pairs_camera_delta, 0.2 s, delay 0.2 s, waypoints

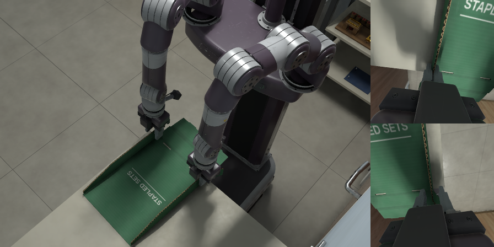R -103 25 1506, -5 55 84, -75 -57 33, 34. L 50 176 1440, -5 54 84, -70 -62 36, 7. Base. Camera 2192, 5 -54 -84

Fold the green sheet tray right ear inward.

R: position x=+14 y=-21 z=+18 rotation rx=+0.8 ry=-7.4 rz=-11.5 | L: position x=+0 y=+0 z=+0 rotation rx=+0.1 ry=+0.1 rz=+0.1 grip=-1 | base forward=+0 left=-1 turn_left=+0.0
